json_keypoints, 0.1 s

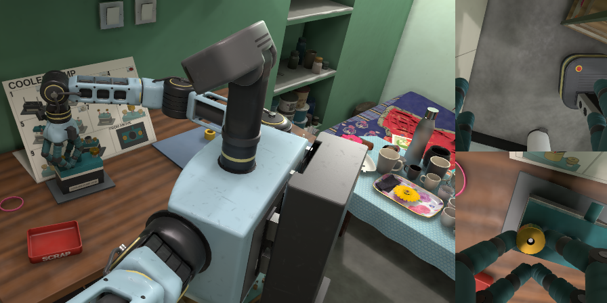R 590 -110 115, 0 -1 -100, -12 -99 1, 20, tips 18 -18 131, 19 18 131, -19 6 130, -19 -6 130. L 337 472 221, 0 0 -100, 0 -100 0, 112, tips 19 66 131, 19 -66 131, -19 -66 131, -19 66 131. Base. Camera -160 576 811, 32 -78 -55, -89 -44 11
{"right": {"points": [589.8, -109.1, 234.5, 592.1, -90.0, 114.4, 587.3, -129.7, 114.7], "thumb": [18.4, -18.3, 130.8], "index": [18.6, 17.9, 131.3], "middle": [-18.6, 6.3, 130.4], "ring": [-18.6, -6.1, 130.5]}, "left": {"points": [337.5, 472.1, 340.7, 337.3, 405.9, 220.9, 337.4, 537.6, 220.5], "thumb": [18.6, 66.1, 131.0], "index": [18.6, -66.1, 131.0], "middle": [-18.6, -66.1, 131.0], "ring": [-18.6, 66.1, 131.0]}, "base": [0.0, 0.0, 0.000]}

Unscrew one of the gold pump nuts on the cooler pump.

{"right": {"points": [589.9, -109.1, 234.7, 592.6, -87.2, 114.6, 587.1, -132.6, 114.9], "thumb": [18.4, -22.3, 130.9], "index": [18.6, 21.9, 131.3], "middle": [-18.6, 10.3, 130.4], "ring": [-18.6, -10.1, 130.5]}, "left": {"points": [337.6, 472.2, 340.6, 337.3, 406.0, 220.8, 337.5, 537.7, 220.4]}, "base": [0.1, 0.0, 0.000]}
